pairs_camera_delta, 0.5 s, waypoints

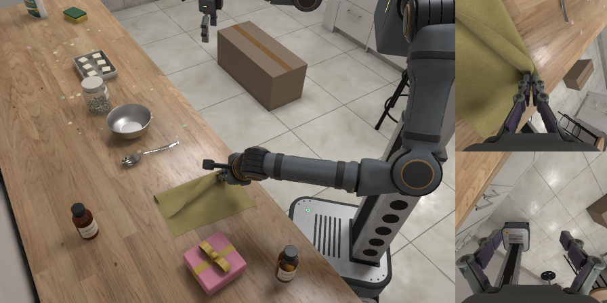R -65 -423 1347, -1 68 73, 22 -72 66, 106. L -9 65 1066, -33 16 93, 6 -98 19, 2. Camera 1768, 1 -68 -73

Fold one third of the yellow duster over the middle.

R: position x=+1 y=+0 z=-1 rotation rx=+0.0 ry=-0.1 rz=+0.1 grip=+1 | L: position x=+2 y=+0 z=-1 rotation rx=+0.1 ry=+0.1 rz=+0.1 grip=+2
